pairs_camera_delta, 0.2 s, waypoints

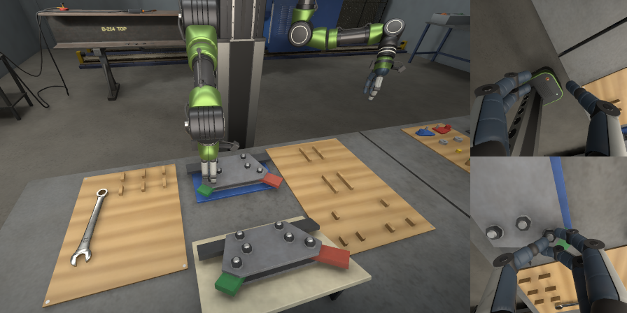R -79 59 683, -4 79 61, 9 62 -78, 0, tips 0 -8 140, 12 17 148, -12 -7 137. L 579 -270 952, -4 77 64, -31 60 -74, 55, tips 0 37 146, 12 -35 146, -12 -36 146. Base. Camera 537, 4 -77 -63

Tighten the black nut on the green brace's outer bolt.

R: position x=-1 y=-1 z=-2 rotation rx=-0.4 ry=+0.3 rz=+0.2 grip=+17 thumb thumb_x=+0 thumb_y=-12 thumb_z=+3 index index_x=+0 index_y=+9 index_z=-1 middle middle_x=+0 middle_y=+21 middle_z=+6 | L: position x=-1 y=+0 z=+0 grip=+1 index index_x=+0 index_y=+0 index_z=+0 middle middle_x=+0 middle_y=+0 middle_z=+0 | base forward=+0 left=+0 turn_left=+0.0
